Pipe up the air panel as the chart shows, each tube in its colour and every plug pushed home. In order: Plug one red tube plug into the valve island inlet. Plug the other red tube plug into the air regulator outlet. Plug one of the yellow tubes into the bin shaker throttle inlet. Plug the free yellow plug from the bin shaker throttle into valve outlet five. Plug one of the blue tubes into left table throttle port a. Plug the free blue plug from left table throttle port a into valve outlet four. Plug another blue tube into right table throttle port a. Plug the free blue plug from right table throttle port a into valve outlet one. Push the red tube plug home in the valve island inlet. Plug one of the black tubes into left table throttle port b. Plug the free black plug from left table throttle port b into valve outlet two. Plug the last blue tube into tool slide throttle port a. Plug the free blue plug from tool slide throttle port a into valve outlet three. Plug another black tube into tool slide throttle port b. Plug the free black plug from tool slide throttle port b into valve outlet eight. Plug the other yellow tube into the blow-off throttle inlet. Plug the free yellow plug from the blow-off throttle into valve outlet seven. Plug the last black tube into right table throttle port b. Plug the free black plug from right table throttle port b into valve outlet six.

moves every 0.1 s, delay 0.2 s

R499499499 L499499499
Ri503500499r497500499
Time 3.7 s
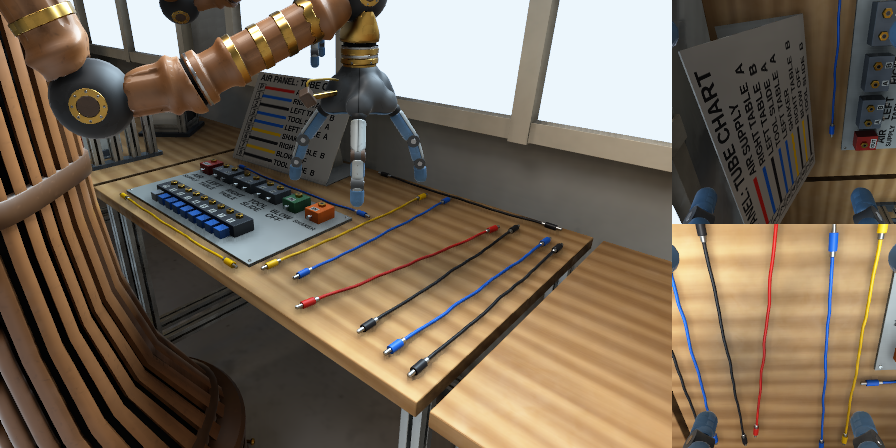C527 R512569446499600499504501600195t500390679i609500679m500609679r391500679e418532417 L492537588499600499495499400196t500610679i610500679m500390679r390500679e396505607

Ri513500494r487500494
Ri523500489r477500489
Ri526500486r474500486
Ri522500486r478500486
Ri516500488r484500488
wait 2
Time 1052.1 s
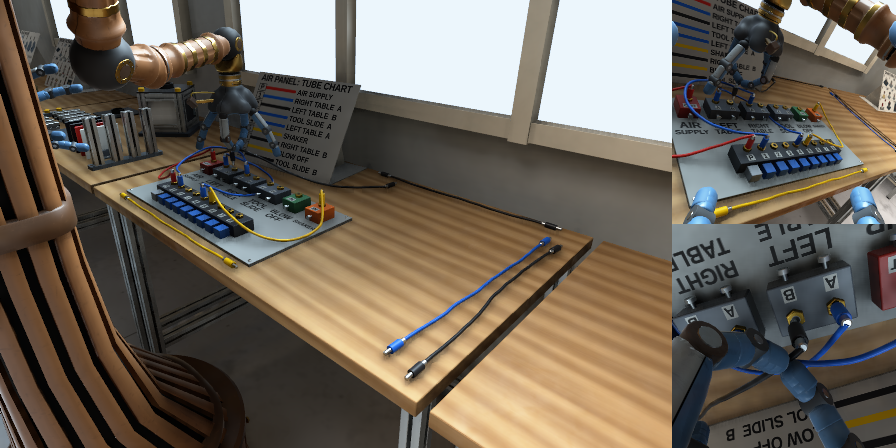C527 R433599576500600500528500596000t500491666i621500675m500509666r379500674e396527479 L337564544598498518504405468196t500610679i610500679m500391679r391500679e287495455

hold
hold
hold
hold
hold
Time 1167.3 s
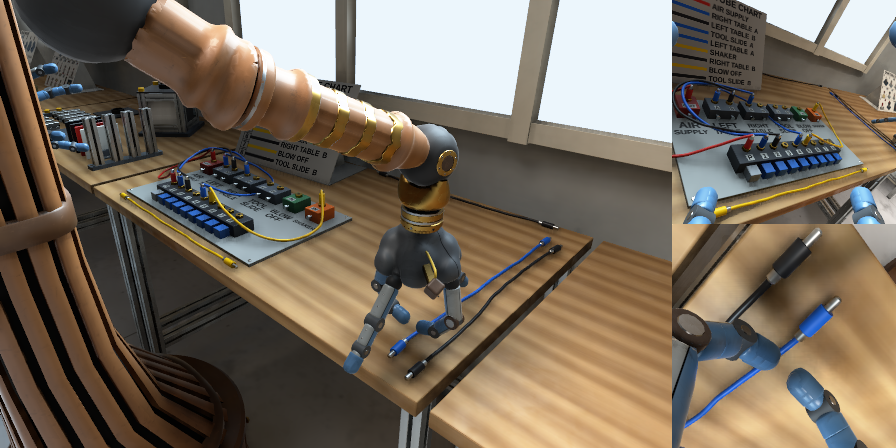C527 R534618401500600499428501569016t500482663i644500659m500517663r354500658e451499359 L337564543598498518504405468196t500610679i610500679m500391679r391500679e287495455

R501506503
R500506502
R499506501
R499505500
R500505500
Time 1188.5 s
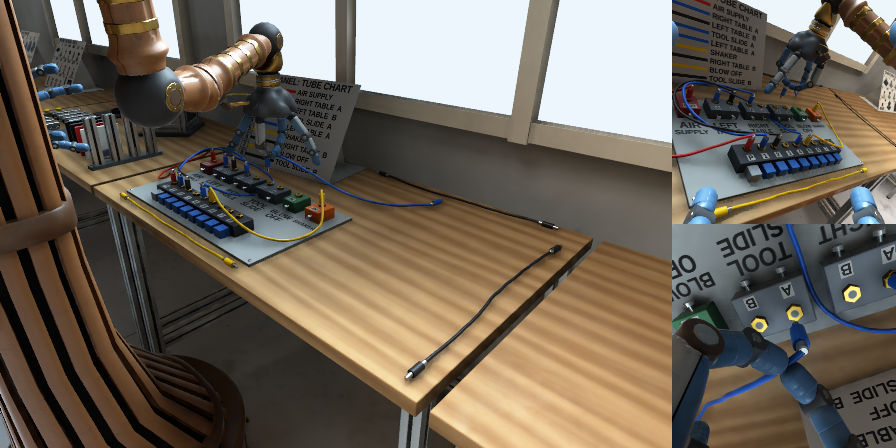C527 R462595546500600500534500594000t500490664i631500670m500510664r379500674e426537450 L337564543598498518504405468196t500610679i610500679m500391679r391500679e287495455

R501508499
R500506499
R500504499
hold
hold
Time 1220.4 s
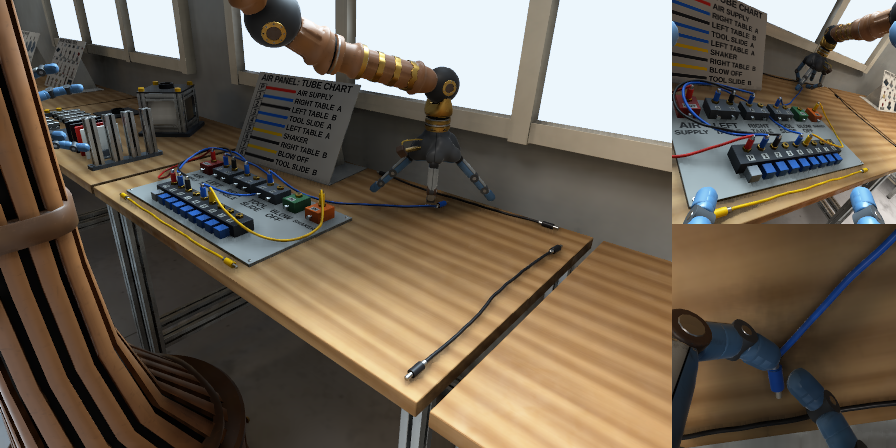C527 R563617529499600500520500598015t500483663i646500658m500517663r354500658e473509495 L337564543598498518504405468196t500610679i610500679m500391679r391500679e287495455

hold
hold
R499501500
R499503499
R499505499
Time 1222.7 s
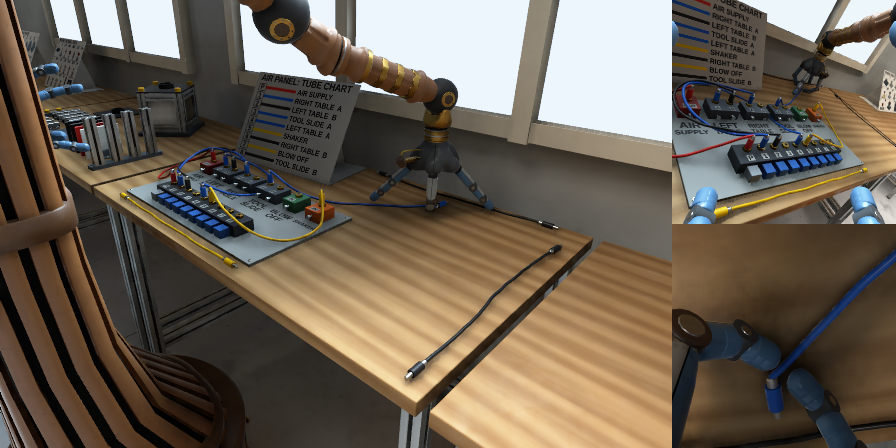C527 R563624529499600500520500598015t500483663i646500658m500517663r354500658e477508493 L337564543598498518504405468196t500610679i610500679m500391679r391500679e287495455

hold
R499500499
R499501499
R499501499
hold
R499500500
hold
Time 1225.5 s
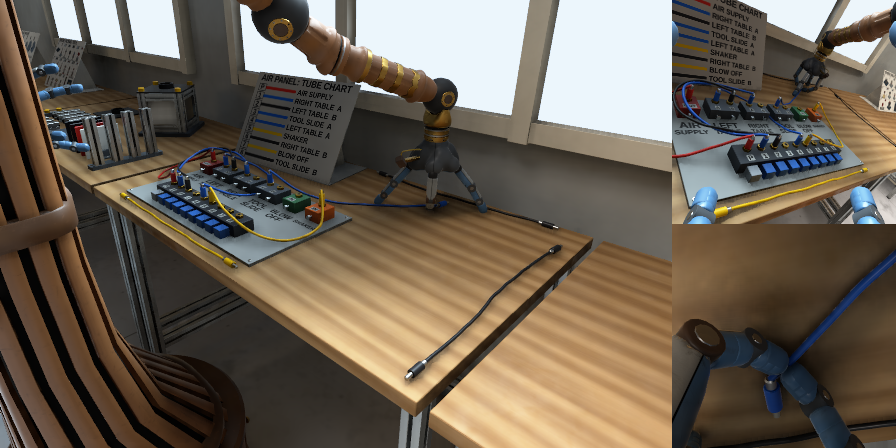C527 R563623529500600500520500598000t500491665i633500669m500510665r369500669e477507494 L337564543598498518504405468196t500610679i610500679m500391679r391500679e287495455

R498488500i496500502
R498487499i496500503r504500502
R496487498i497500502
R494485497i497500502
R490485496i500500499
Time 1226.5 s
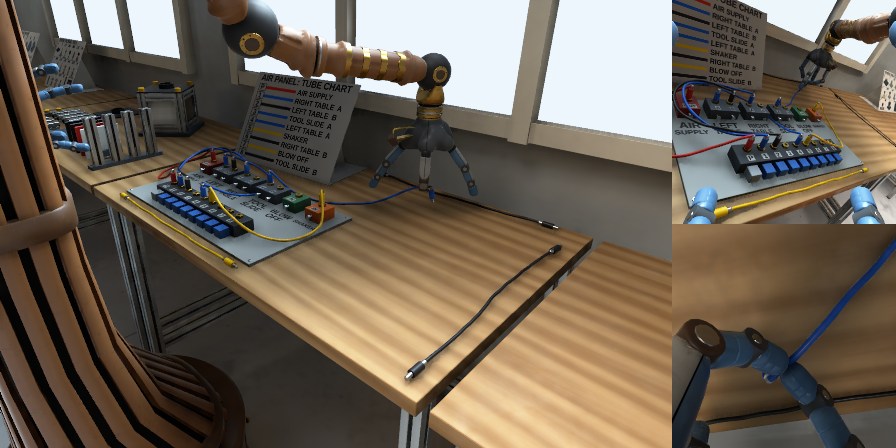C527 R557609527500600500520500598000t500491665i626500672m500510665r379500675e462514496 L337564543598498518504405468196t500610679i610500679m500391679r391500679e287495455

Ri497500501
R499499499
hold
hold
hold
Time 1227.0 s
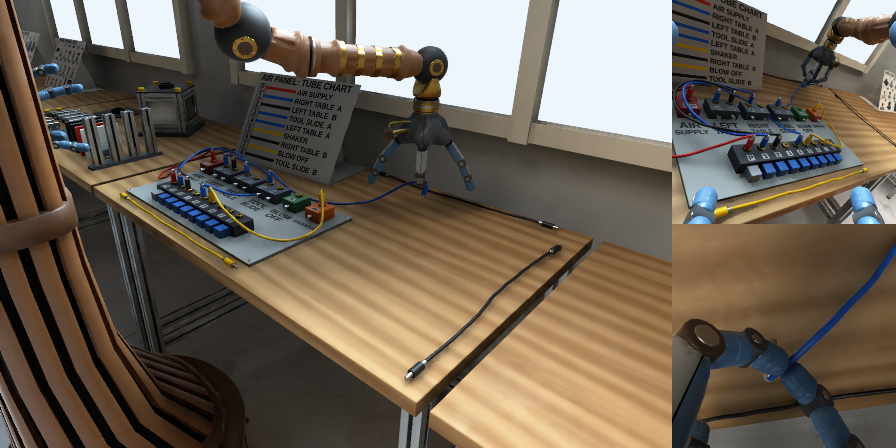C527 R555606526500600500520500598000t500491665i621500674m500510665r379500675e458516495 L337564544598498518504405468196t500610679i610500679m500391679r391500679e287495455

hold
hold
hold
hold
hold
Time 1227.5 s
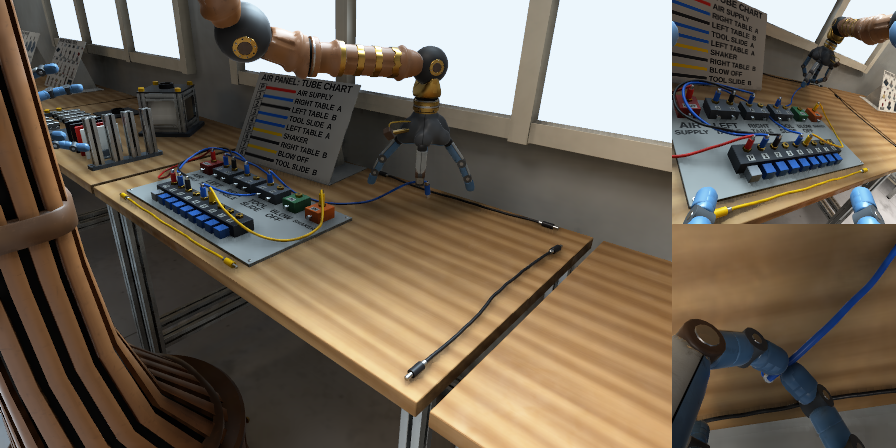C527 R555606526499600500520500598000t500491665i621500674m500510665r379500675e458516495 L337564543598498518504405468196t500610679i610500679m500391679r391500679e287495455

hold
hold
hold
hold
hold
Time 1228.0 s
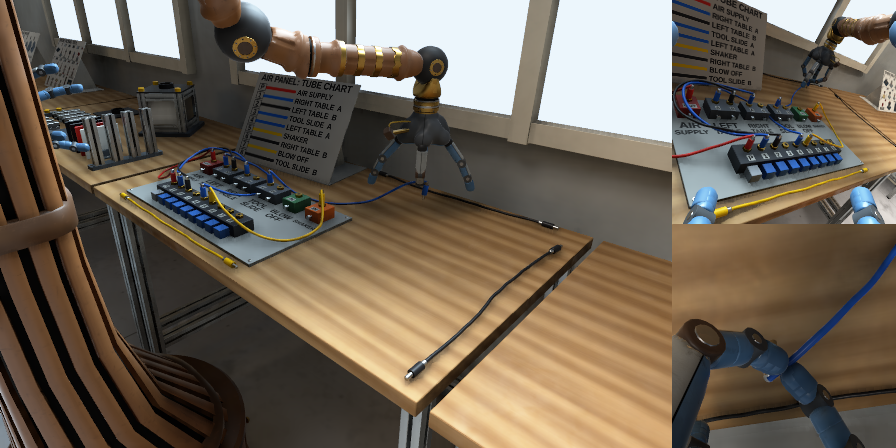C527 R555606526499600500520500598000t500491665i621500674m500510665r379500675e458516495 L337564543598498518504405468196t500610679i610500679m500391679r391500679e287495455

hold
hold
hold
hold
hold
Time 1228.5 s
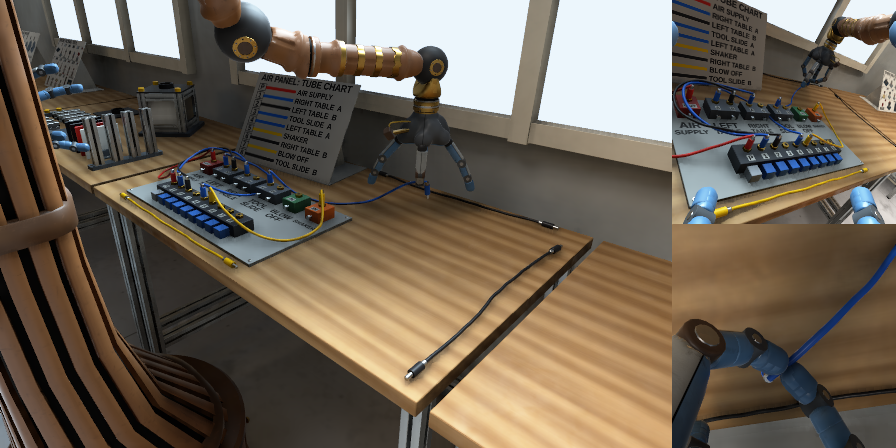C527 R555606526499600500520500598000t500491665i621500674m500510665r379500675e458516495 L337564543598498518504405468196t500610679i610500679m500391679r391500679e287495455

hold
hold
hold
hold
hold
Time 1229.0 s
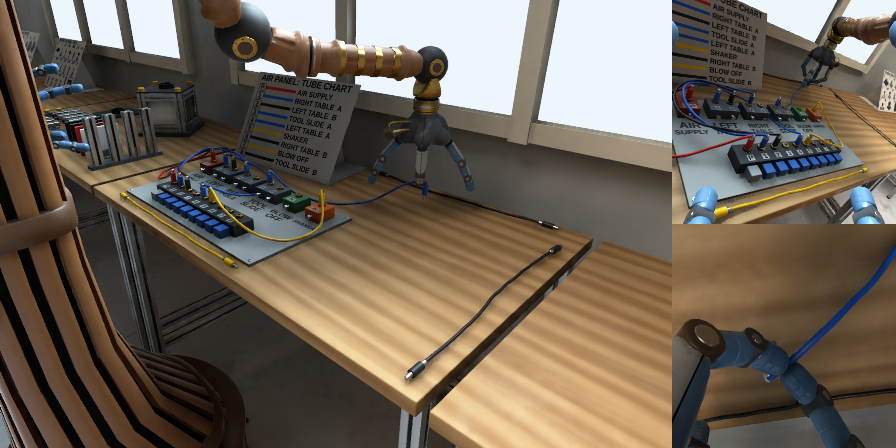C527 R555606526499600500520500598000t500491665i621500674m500510665r379500675e458516495 L337564543598498518504405468196t500610679i610500679m500391679r391500679e287495455

hold
hold
hold
hold
hold
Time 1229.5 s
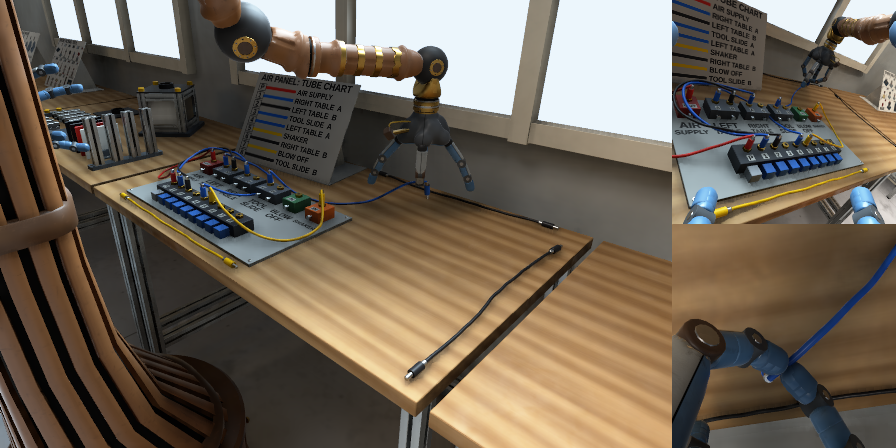C527 R555606526499600500520500598000t500491665i621500674m500510665r379500675e458516495 L337564543598498518504405468196t500610679i610500679m500391679r391500679e287495455

hold
hold
hold
hold
hold
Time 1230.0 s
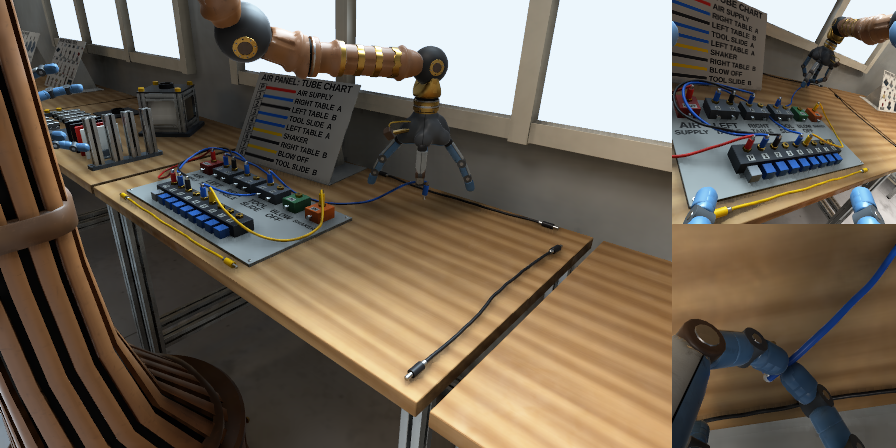C527 R555606526499600500520500598000t500491665i621500674m500510665r379500675e458516495 L337564543598498518504405468196t500610679i610500679m500391679r391500679e287495455

hold
hold
hold
hold
hold
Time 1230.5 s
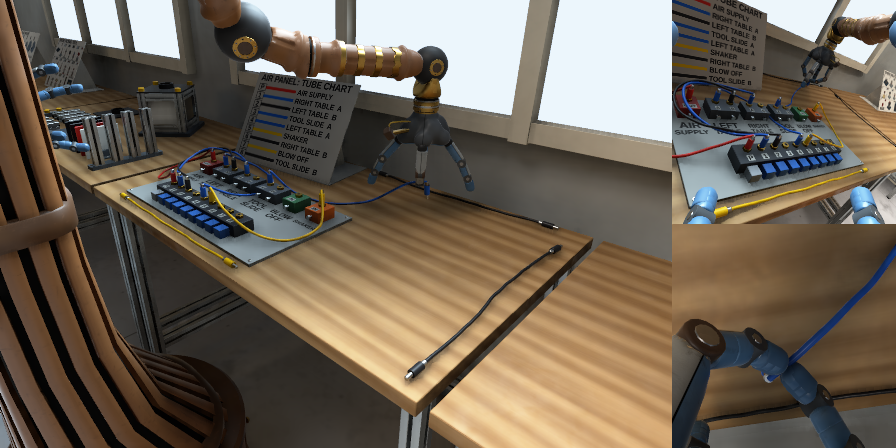C527 R555606526499600500520500598000t500491665i621500674m500510665r379500675e458516495 L337564543598498518504405468196t500610679i610500679m500391679r391500679e287495455

hold
hold
hold
hold
hold
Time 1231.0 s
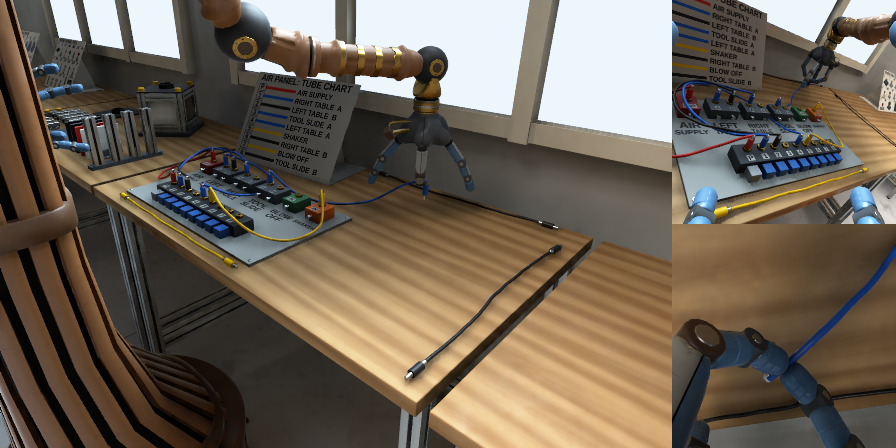C527 R555606526499600500520500598000t500491665i621500674m500510665r379500675e458516495 L337564543598498518504405468196t500610679i610500679m500391679r391500679e287495455

hold
hold
hold
hold
hold
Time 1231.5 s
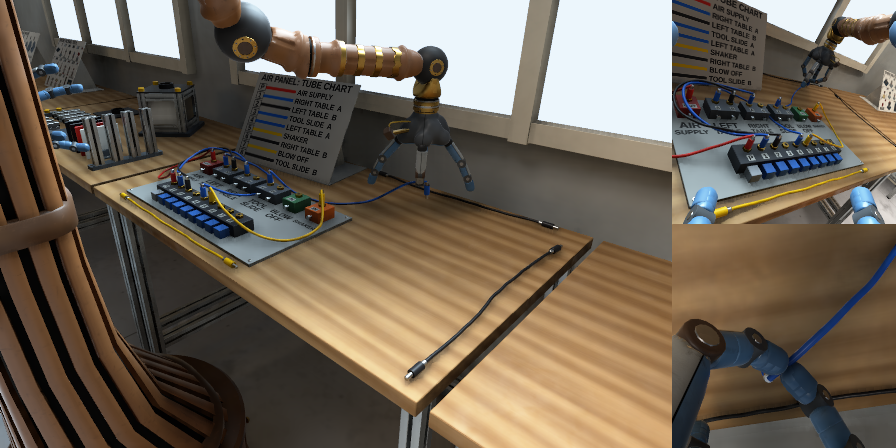C527 R555606526499600500520500598000t500491665i621500674m500510665r379500675e458516495 L337564543598498518504405468196t500610679i610500679m500391679r391500679e287495455

hold
hold
hold
hold
hold
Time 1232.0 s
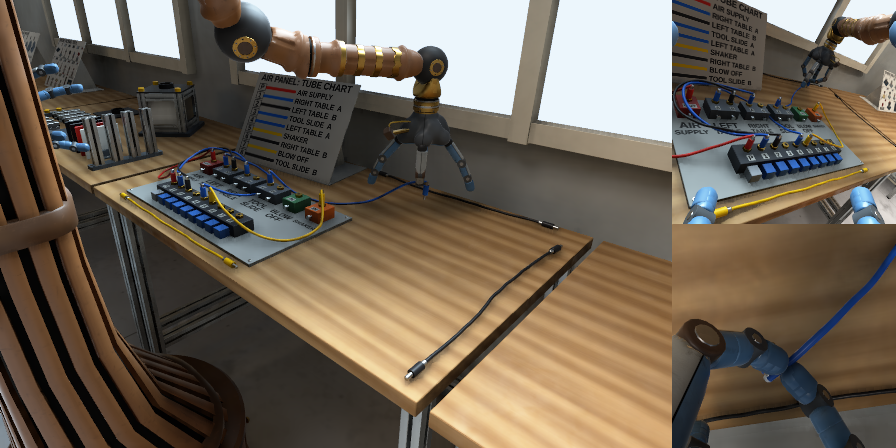C527 R555606526499600500520500598000t500491665i621500674m500510665r379500675e458516495 L337564543598498518504405468196t500610679i610500679m500391679r391500679e287495455

hold
hold
hold
hold
hold
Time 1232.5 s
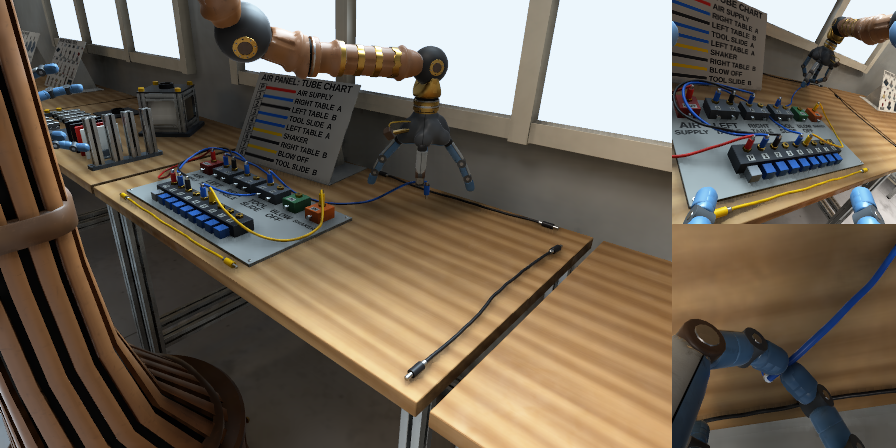C527 R555606526499600500520500598000t500491665i621500674m500510665r379500675e458516495 L337564543598498518504405468196t500610679i610500679m500391679r391500679e287495455

hold
hold
hold
hold
hold
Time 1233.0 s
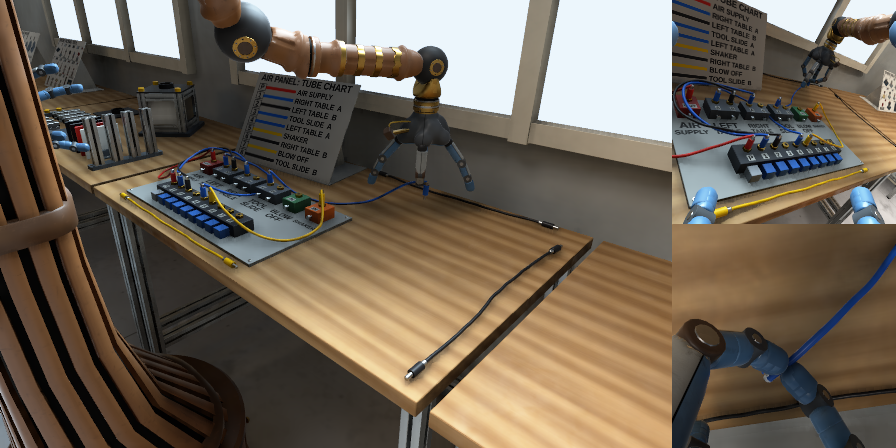C527 R555606526499600500520500598000t500491665i621500674m500510665r379500675e458516495 L337564543598498518504405468196t500610679i610500679m500391679r391500679e287495455

hold
hold
hold
hold
hold
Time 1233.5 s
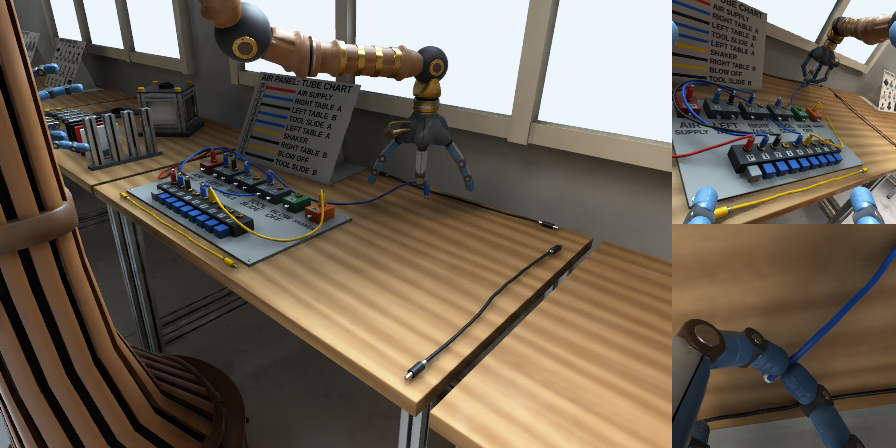C527 R555606526499600500520500598000t500491665i621500674m500510665r379500675e458516495 L337564543598498518504405468196t500610679i610500679m500391679r391500679e287495455

hold
hold
hold
hold
hold
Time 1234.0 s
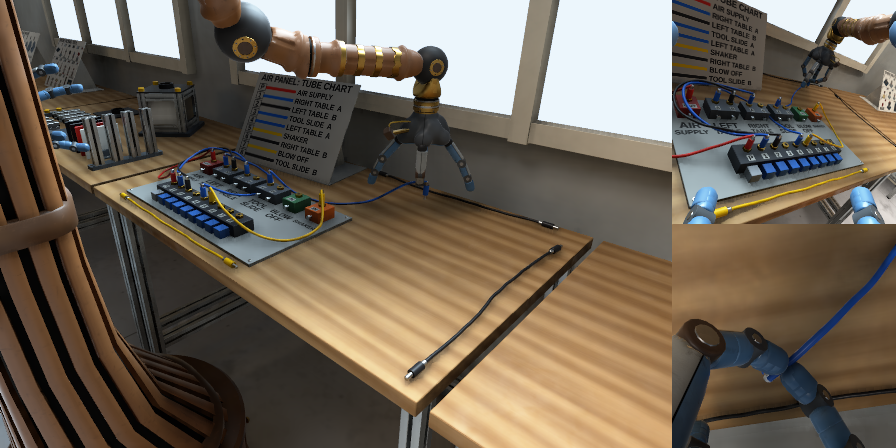C527 R555606526499600500520500598000t500491665i621500674m500510665r379500675e458516495 L337564543598498518504405468196t500610679i610500679m500391679r391500679e287495455

hold
hold
hold
hold
hold
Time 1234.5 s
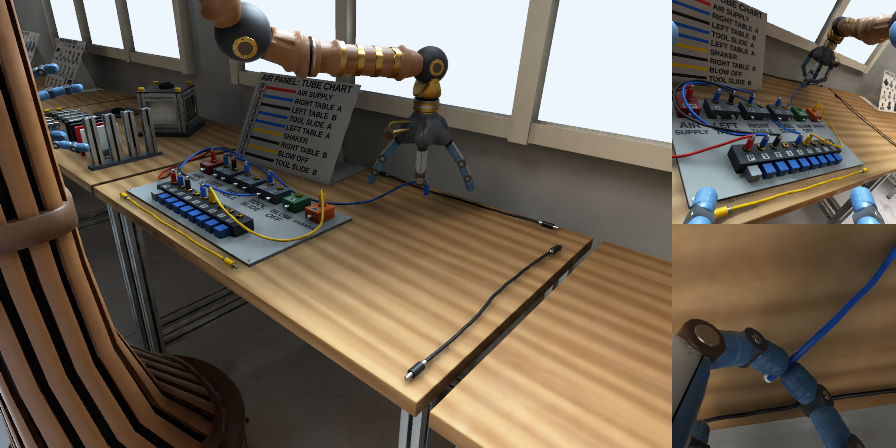C527 R555606526499600500520500598000t500491665i621500674m500510665r379500675e458516495 L337564543598498518504405468196t500610679i610500679m500391679r391500679e287495455

hold
hold
hold
hold
hold
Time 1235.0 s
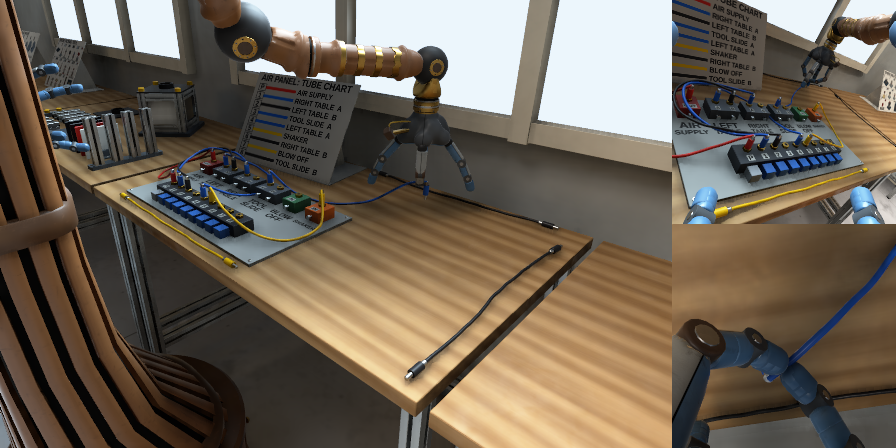C527 R555606526499600500520500598000t500491665i621500674m500510665r379500675e458516495 L337564543598498518504405468196t500610679i610500679m500391679r391500679e287495455

hold
hold
hold
hold
hold
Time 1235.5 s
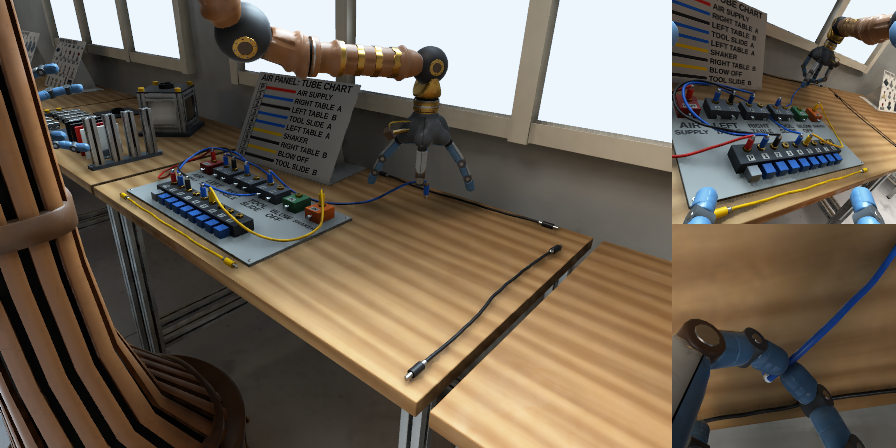C527 R555606526499600500520500598000t500491665i621500674m500510665r379500675e458516495 L337564543598498518504405468196t500610679i610500679m500391679r391500679e287495455

hold
hold
hold
hold
hold
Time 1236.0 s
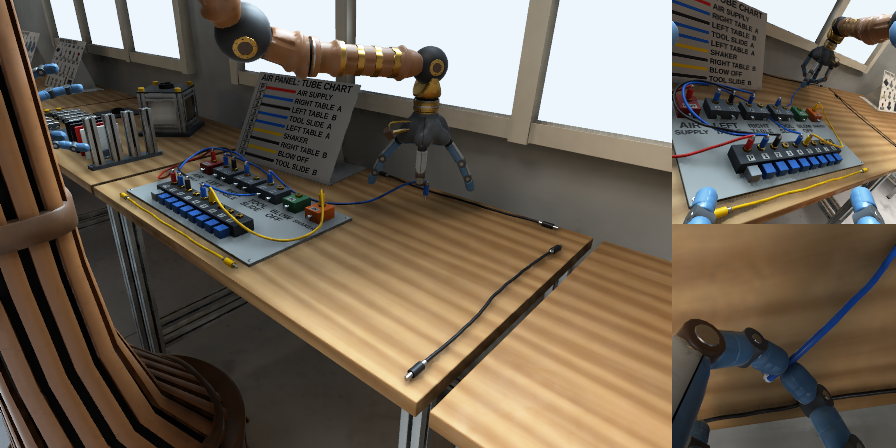C527 R555606526499600500520500598000t500491665i621500674m500510665r379500675e458516495 L337564543598498518504405468196t500610679i610500679m500391679r391500679e287495455

hold
hold
hold
hold
hold
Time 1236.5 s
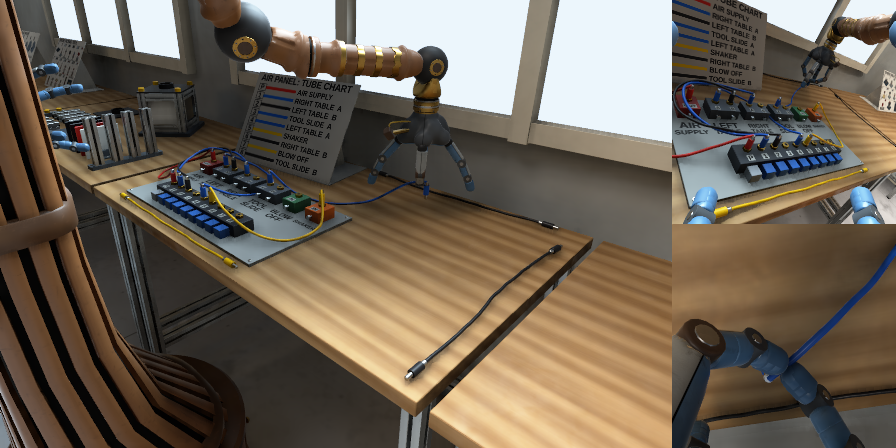C527 R555606526499600500520500598000t500491665i621500674m500510665r379500675e458516495 L337564543598498518504405468196t500610679i610500679m500391679r391500679e287495455

hold
hold
hold
hold
hold
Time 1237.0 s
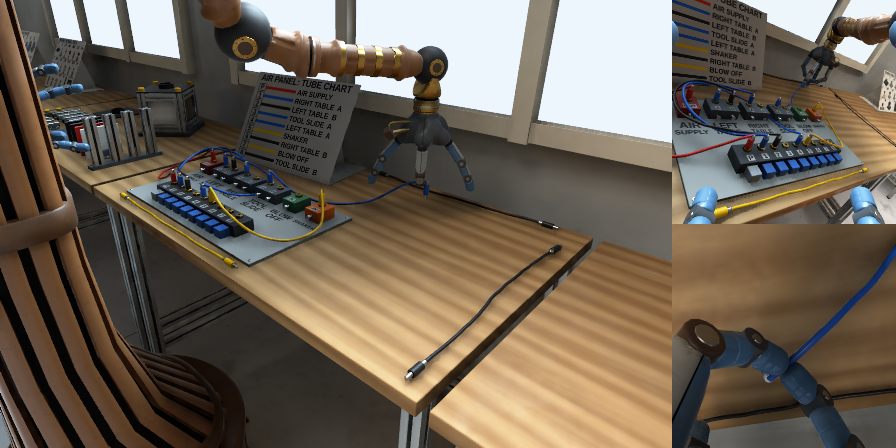C527 R555606526499600500520500598000t500491665i621500674m500510665r379500675e458516495 L337564543598498518504405468196t500610679i610500679m500391679r391500679e287495455

R495495498500502500500
R490490496500505500500
R485485494500507500500
R481483494500508500500e479507498
R479482494500508500500
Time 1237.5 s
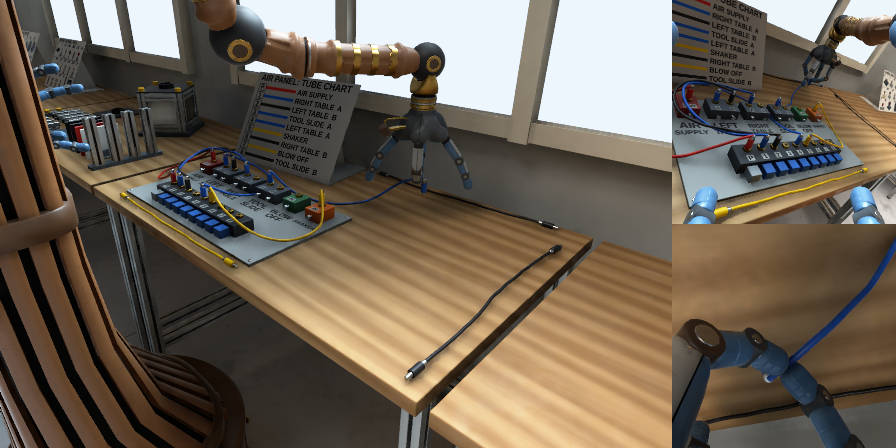C527 R553603525500600500525500597000t500491665i621500674m500510665r379500675e455517495 L337564544598498518504405468196t500610679i610500679m500391679r391500679e287495455

R477482494499508500500
R476482494499509501500
R475483495500509501500
R475483498500509501500
R474483500500509501500e480505496
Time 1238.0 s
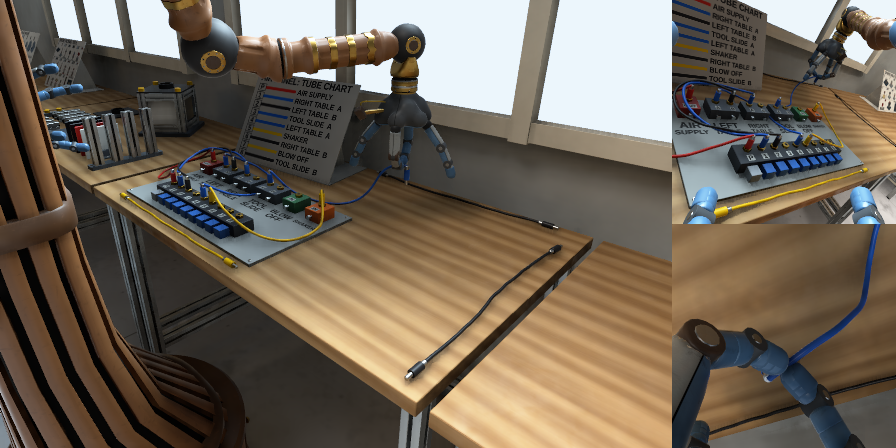C527 R541593522501600500540500592000t500491665i621500674m500510665r379500675e442523491 L337564544598498518504405468196t500610679i610500679m500391679r391500679e287495455

R472484501500510501500
R470484502500512501500
R468483502500513501500
R466483502500513502500
R465484503500512502500e478503494
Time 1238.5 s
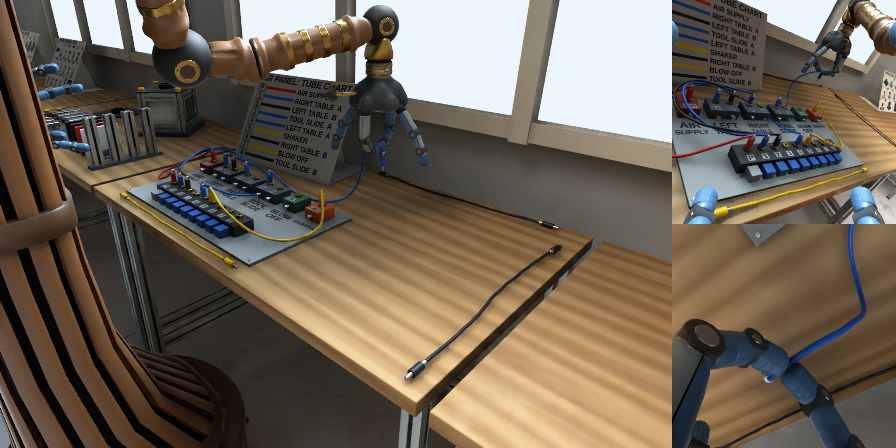C527 R526584523501600500558499582000t500491665i621500674m500510665r379500675e430527486 L337564544598498518504405468196t500610679i610500679m500391679r391500679e287495455

R465485502499512502500
R464487503499513501500
R464490503500513501500
R465493504500512502500
R467495504499511502500e477498498
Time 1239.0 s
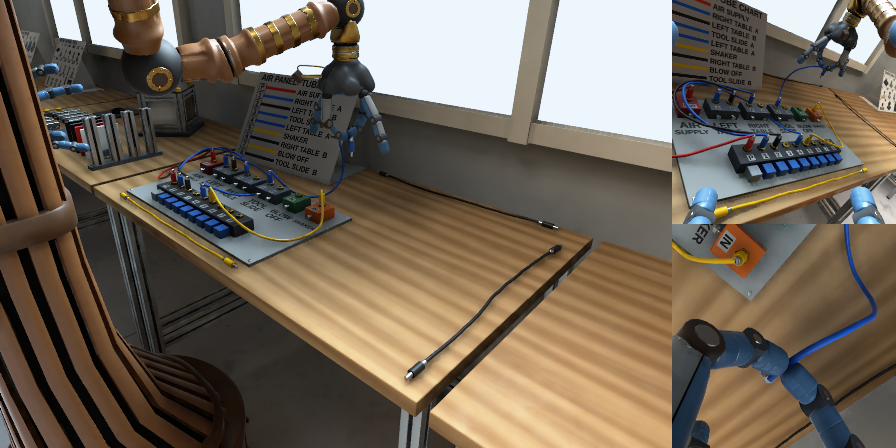C527 R507576525501600500576499565000t500491665i621500674m500510665r379500675e418530480 L337564544598498518504405468196t500610679i610500679m500391679r391500679e287495455

R468496507499510501500
R467497510500509501500e474494504
R467498513500508501500e466487517
R468499516499508501500e458478529
R468498518499508501500e456471534
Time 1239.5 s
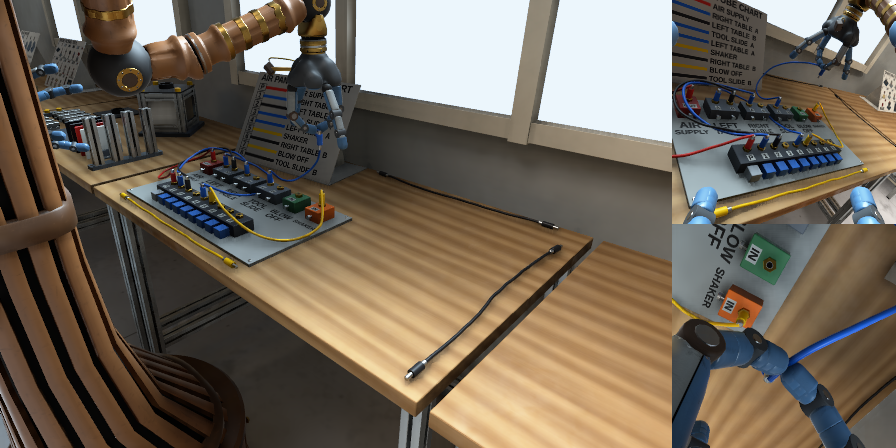C527 R489574530500600501587499549000t500491665i621500674m500510665r379500675e404529477 L337564543598498518504405468196t500610679i610500679m500391679r391500679e287495455

R468498518499508501500e456467534
R470499517499509500500e457464533
R471499516500509500500e459461531
R471499514500508500500e464463524
R473499511499507500500
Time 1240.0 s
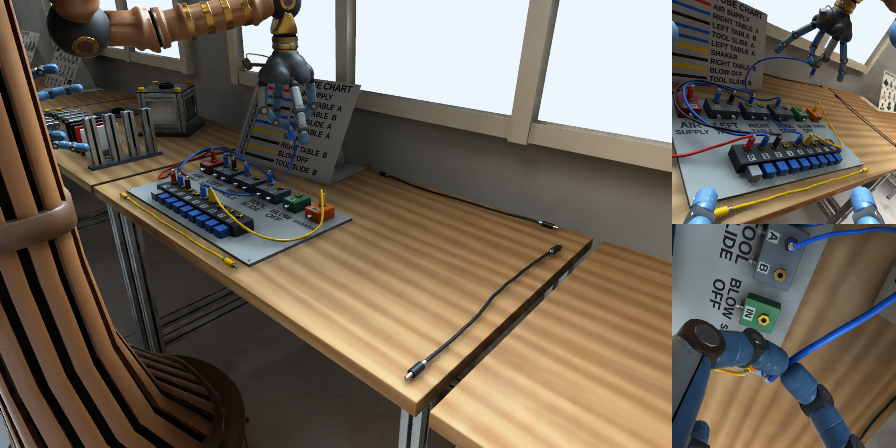C527 R472573539499600501594501535000t500491665i621500674m500510665r379500675e381514494 L337564544598498518504405468196t500610679i610500679m500391679r391500679e287495455

R484499506499504499500
hold
R501500499
hold
hold
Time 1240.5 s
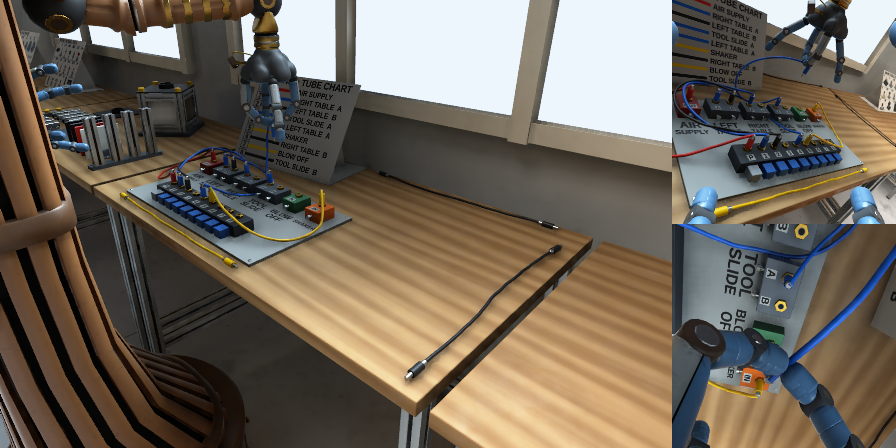C527 R463573543500600500596500527000t500491664i621500674m500510665r379500675e369503500 L337564543598498518504405468196t500610679i610500679m500391679r391500679e287495455

hold
hold
R501501499
hold
hold
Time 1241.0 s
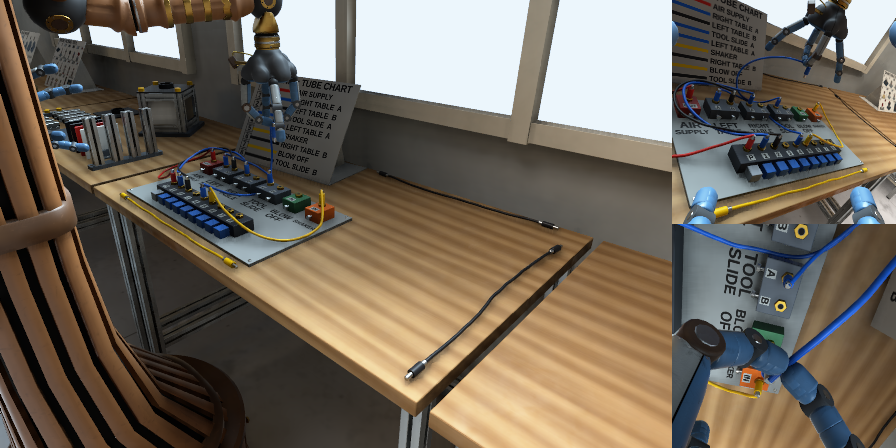C527 R463573544500600500596500527000t500491664i621500674m500510665r379500675e369503500 L337564544598498518504405468196t500610679i610500679m500391679r391500679e287495455

hold
hold
hold
hold
Re502504497
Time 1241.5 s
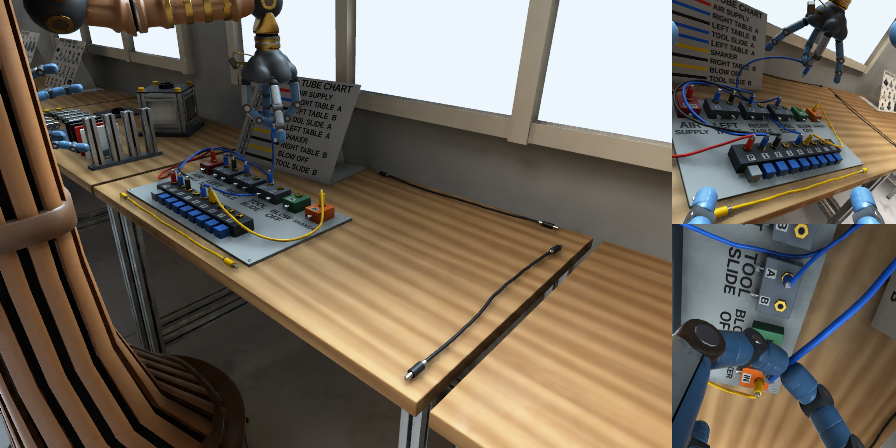C527 R463573544500600500596500527000t500491665i621500674m500510665r379500675e370503500 L337564544598498518504405468196t500610679i610500679m500391679r391500679e287495455

Re507513489
R501499499e511519482
Re513521480
R501500499e514520481
Re515520481
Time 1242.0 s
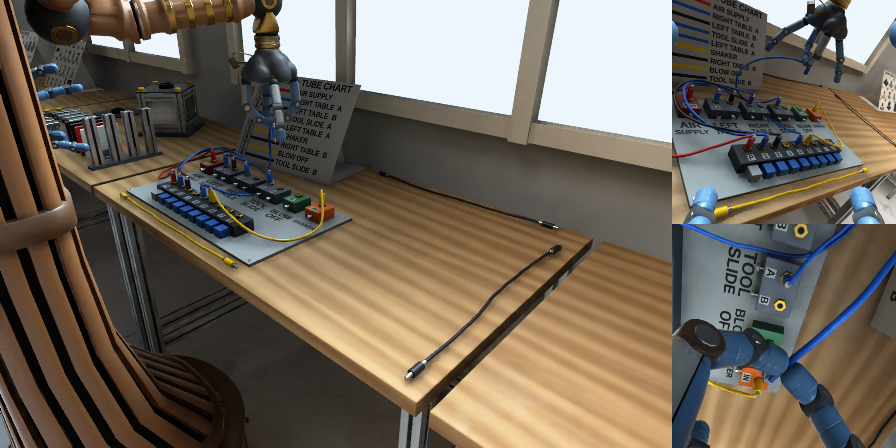C527 R463573544500600500596500527000t500491664i621500674m500510665r379500675e372508495 L337564544598498518504405468196t500610679i610500679m500391679r391500679e287495455

Re516518481
Re517517481
Re517517482
Re518516482
Re519515483
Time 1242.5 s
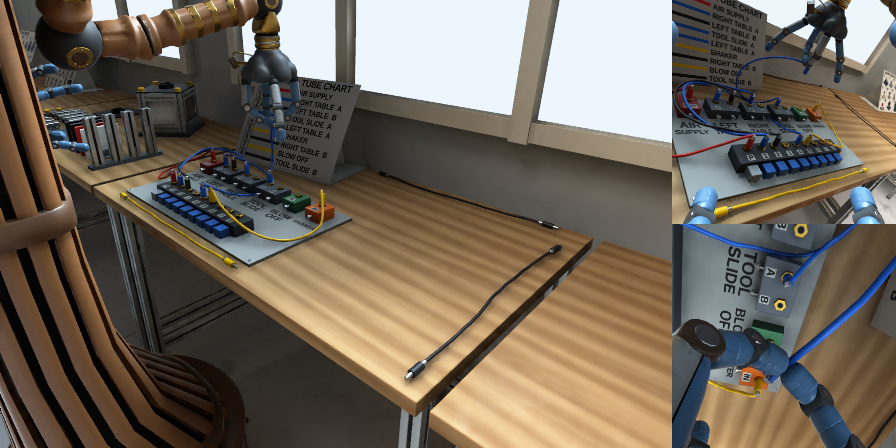C527 R463573544500600500596500527000t500491665i621500674m500510664r379500675e380518484 L337564544598498518504405468196t500610679i610500679m500391679r391500679e287495455

Re520514483
Re520514483
Re521512484
Re521511484
Re521510485
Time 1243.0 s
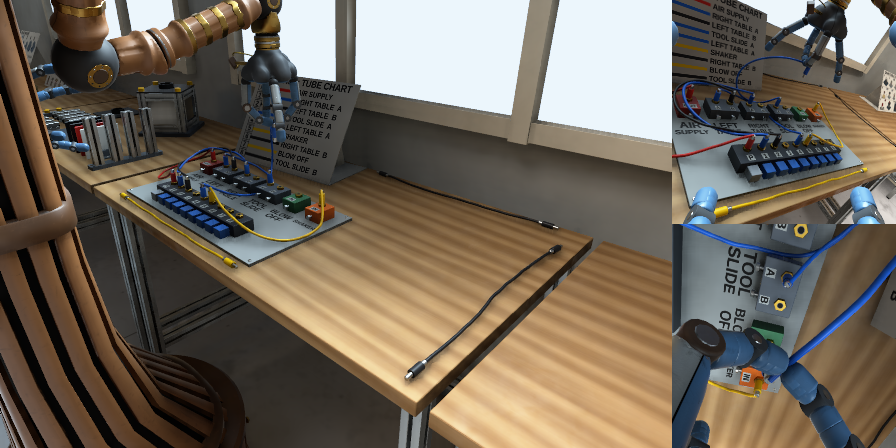C527 R463573544500600500596500527000t500491665i621500674m500510664r379500675e390527474 L337564544598498518504405468196t500610679i610500679m500391679r391500679e287495455

Re522510485
Re522509486
Re522508486
Re522507487
Re522506488
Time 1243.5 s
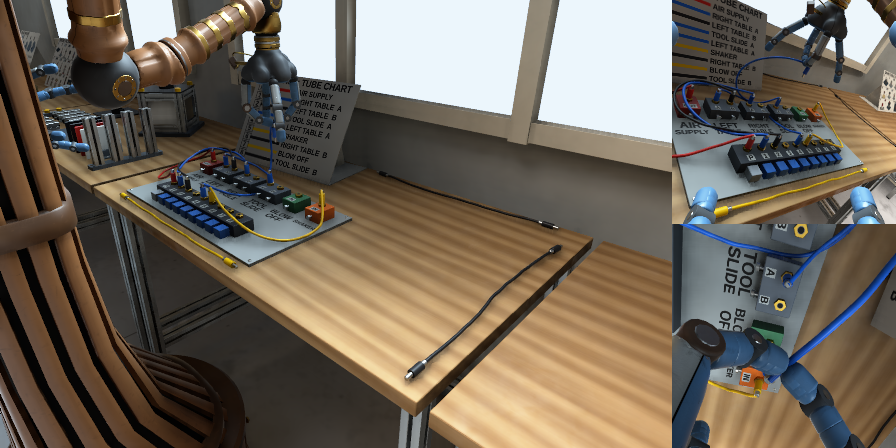C527 R463573544500600500596500527000t500491665i621500674m500510664r379500675e402532466 L337564544598498518504405468196t500610679i610500679m500391679r391500679e287495455

Re521505489
Re520504490
Re518503491
Re516502492
Re514502493
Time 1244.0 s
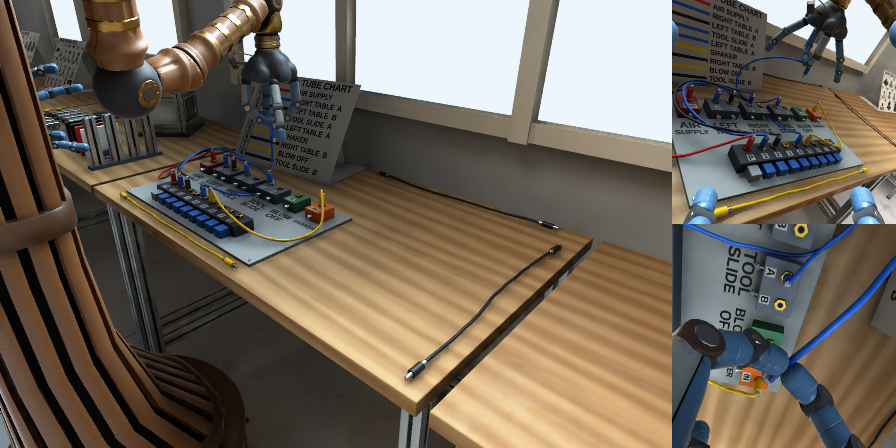C527 R463573544500600500596500527000t500491665i621500674m500510664r379500675e413535459 L337564543598498518504405468196t500610679i610500679m500391679r391500679e287495455

Re512502494
Re510501495
hold
Re508501496
hold
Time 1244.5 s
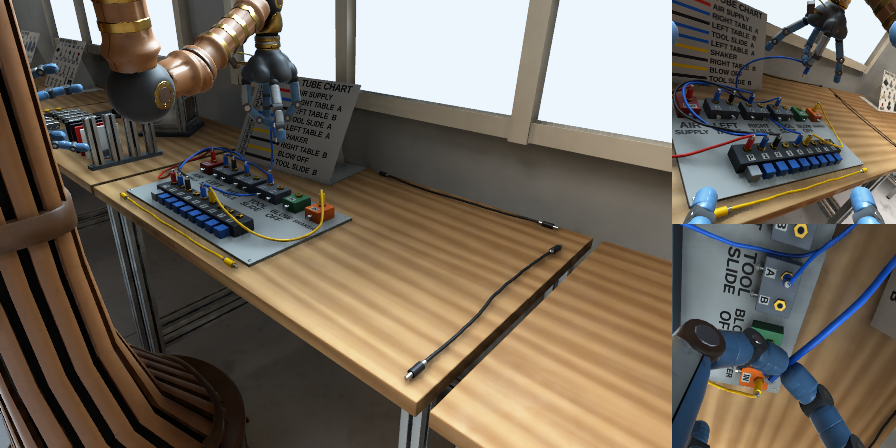C527 R463573544500600500596500527000t500491665i621500674m500510664r379500675e420536456 L337564543598498518504405468196t500610679i610500679m500391679r391500679e287495455

Re506501497
hold
Re505500498
hold
hold
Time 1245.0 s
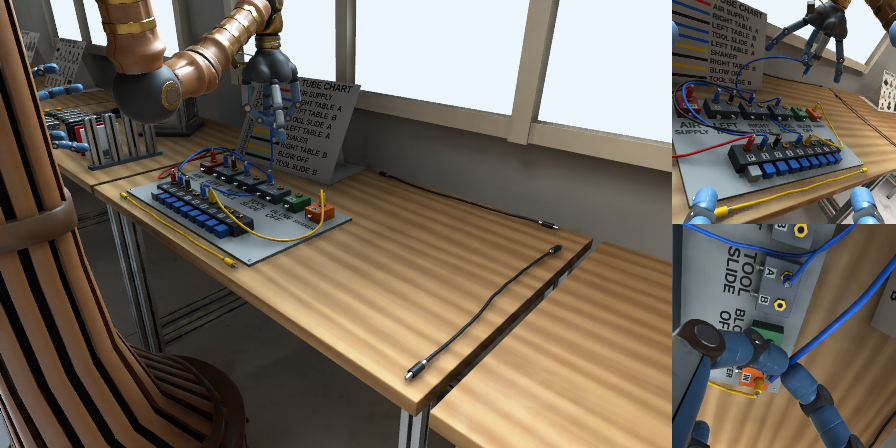C527 R463573544500600500596500527000t500491665i621500674m500510664r379500675e423537454 L337564543598498518504405468196t500610679i610500679m500391679r391500679e287495455

Re504500498
R498500500500501501500
R489501501500502501500
R477501504501502500500
R472503504
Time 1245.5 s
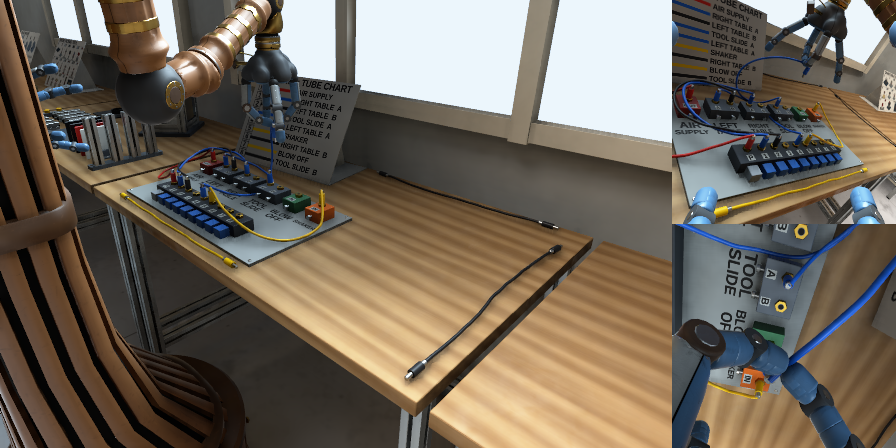C527 R462573544499600500597501526000t500491665i621500674m500510664r379500675e425536454 L337564543598498518504405468196t500610679i610500679m500391679r391500679e287495455

R471505503500500500500
R471508502500498500500
R471511502
R472512502500498501500
R473512502500498501500
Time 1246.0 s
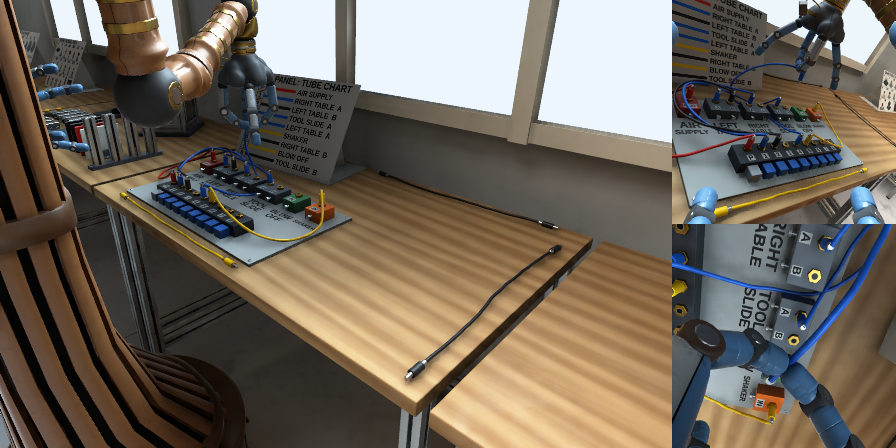C527 R447576546500600500597500526000t500491664i621500674m500510664r379500675e425537450 L337564543598498518504405468196t500610679i610500679m500391679r391500679e287495455

R474512502500498501500
R474512502500498501500
R476511501501498500500
R479510500501497500500
R480509496500496501500
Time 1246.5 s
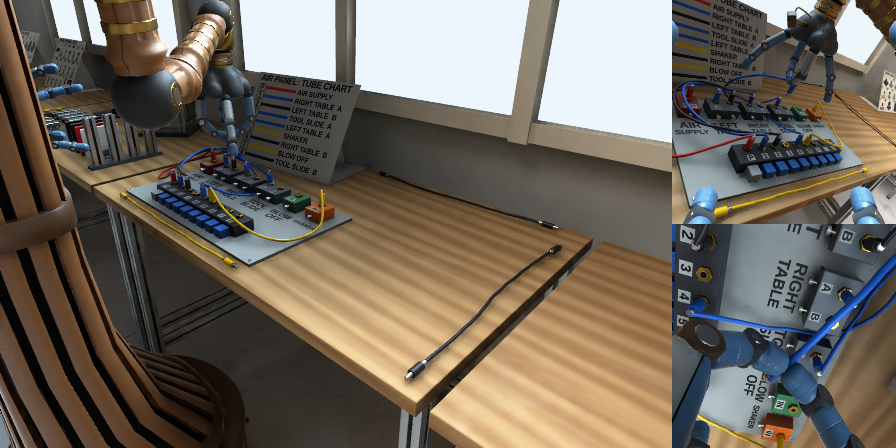C527 R432583548500600500596500529000t500491664i621500674m500510664r379500675e426537448 L337564543598498518504405468196t500610679i610500679m500391679r391500679e287495455

R480508493500496501500
R480508489500496500500
R480507487500495500500
R481506485500495501500
R483506484500495501500
